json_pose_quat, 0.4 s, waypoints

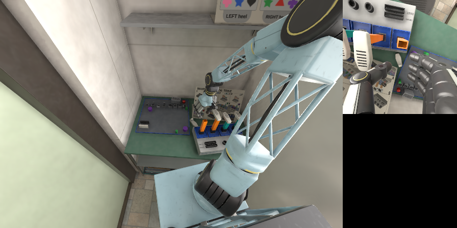R 533 -173 267, -2 3 -100, -1 100 3, 42, tips 0 -33 175, 30 32 178, 0 32 178, -30 33 178. Base. Camera 15 186 952, 62 -14 -77, -22 -98 0
{"arm": {"position": [0.533, -0.173, 0.267], "rotation": [0.009, 0.005, -1.000, -0.016], "gripper": 0.042, "thumb": [0.000, -0.033, 0.175], "index": [0.030, 0.032, 0.178], "middle": [0.000, 0.032, 0.178], "ring": [-0.030, 0.033, 0.178]}, "base": [0.000, 0.000, 0.000]}

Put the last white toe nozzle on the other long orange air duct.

{"arm": {"position": [0.624, -0.163, 0.154], "rotation": [0.077, 0.114, -0.990, -0.037], "gripper": 0.044, "thumb": [0.000, -0.035, 0.176], "index": [0.030, 0.032, 0.179], "middle": [0.000, 0.033, 0.178]}}
